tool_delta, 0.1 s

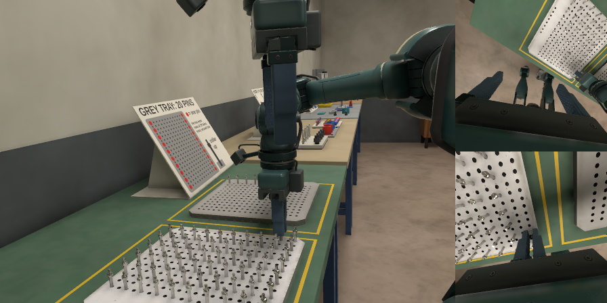R 81 281 643, 0 100 0, 36 0 93, 7. L 53 50 393, 0 100 0, 3 0 100, 110. Base. Camera 319, -1 19 98, 100 7 0

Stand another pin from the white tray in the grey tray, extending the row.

R500500494500500500493
